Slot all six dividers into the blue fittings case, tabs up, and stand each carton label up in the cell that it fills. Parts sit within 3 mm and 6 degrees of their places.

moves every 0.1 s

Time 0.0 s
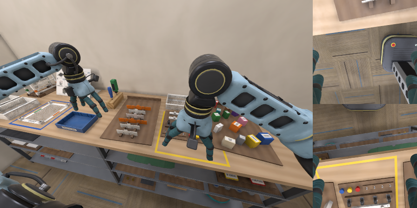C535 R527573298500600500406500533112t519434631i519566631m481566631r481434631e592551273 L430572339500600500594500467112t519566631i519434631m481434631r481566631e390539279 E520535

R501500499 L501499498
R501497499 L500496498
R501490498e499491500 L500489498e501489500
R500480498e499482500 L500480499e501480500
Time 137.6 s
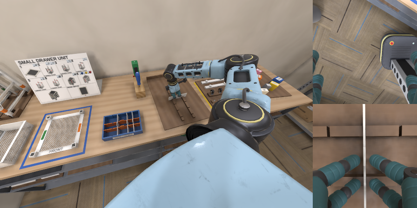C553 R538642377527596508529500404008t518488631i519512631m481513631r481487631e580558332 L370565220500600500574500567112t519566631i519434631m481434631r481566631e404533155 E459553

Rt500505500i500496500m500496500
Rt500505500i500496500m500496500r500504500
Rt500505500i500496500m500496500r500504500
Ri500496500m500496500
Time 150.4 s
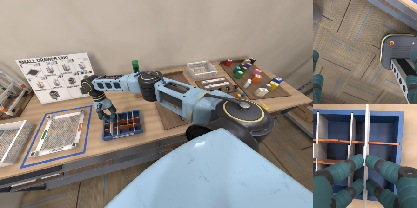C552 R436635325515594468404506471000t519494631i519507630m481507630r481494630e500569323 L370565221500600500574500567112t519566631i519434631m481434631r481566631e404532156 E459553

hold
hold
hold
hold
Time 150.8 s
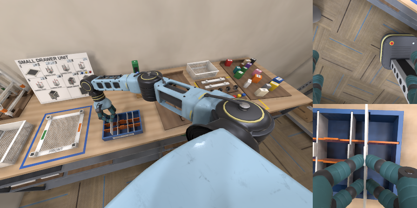C553 R436635325516594469405506470000t519494631i519507630m481507630r481494630e500568322 L371565220500600500574500567112t519566631i519434631m481434631r481566631e404532155 E459553

hold
R503499499501501500500
R504497498502502500500
R504495498503503500500
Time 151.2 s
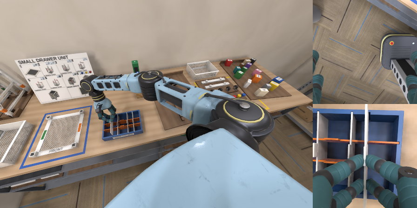C553 R436635325516594470404507471000t519494631i519507630m481507630r481494630e501568323 L371565220500600500574500567112t519566631i519434631m481434631r481566631e405532155 E459553

R504494497
R503495498502502501500
hold
hold
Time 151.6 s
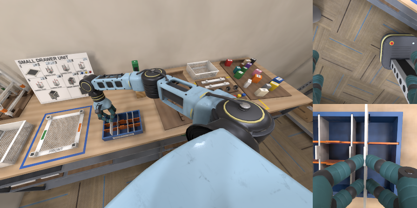C553 R436634324514595472404507474000t519494631i519507630m481507630r481494630e503568325 L371565220500600500574500567112t519566631i519434631m481434631r481566631e404533155 E459553

R502499500499500500500
hold
hold
hold
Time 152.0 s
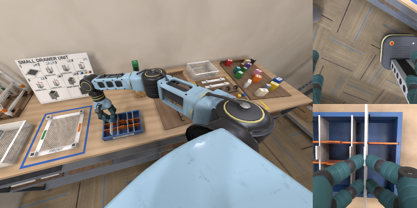C553 R436633324514595471404507474000t519494631i519507630m481507630r481494630e503568325 L371565220500600500574500567112t519566631i519434631m481434631r481566631e404533155 E459553

R502500500
R503501500500501500500
R503503500498501500500
R502505501496501499500
R502506501494500499500
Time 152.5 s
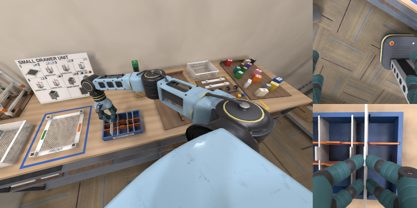C553 R437635324515594468404507475000t519494631i519507630m481507630r481494630e502568325 L371565220500600500574500567112t519566631i519434631m481434631r481566631e404533155 E459553

R499504500495499499500
R497502499
R496502499499499500500
R497503499
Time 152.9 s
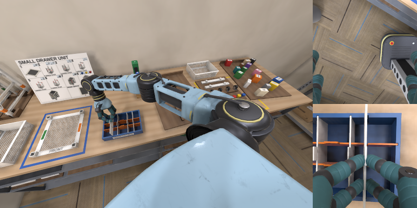C553 R435635325516593465404507474000t519494630i519507630m481506630r481493630e498569322 L370565220500600500574500567112t519566631i519434631m481434631r481566631e404533155 E459553

R500503500
R504503501499501500500
R507503501
R508503502499502500500
